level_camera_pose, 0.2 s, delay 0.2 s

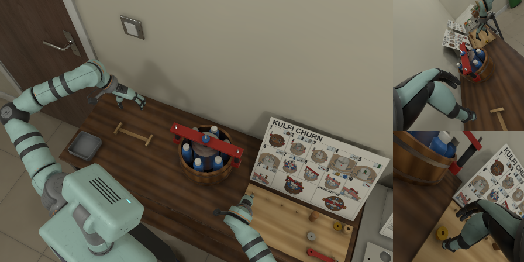R 130 1281 408, 0 100 1, 51 -1 86, 54, tips 12 6 105, 18 72 105, 3 72 105. L -278 1060 727, 1 100 0, -100 1 4, 62, tips 12 -2 105, 18 -77 105, 4 -77 106. Base. Camera 1352, -3 86 50, 100 4 0
R532820352500600501551499586054t500500500i500500500m500500500 L430765432501600500400501504062t500500500i500500500m500500500 B500500500

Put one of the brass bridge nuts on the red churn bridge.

R532825352500600501552499585054
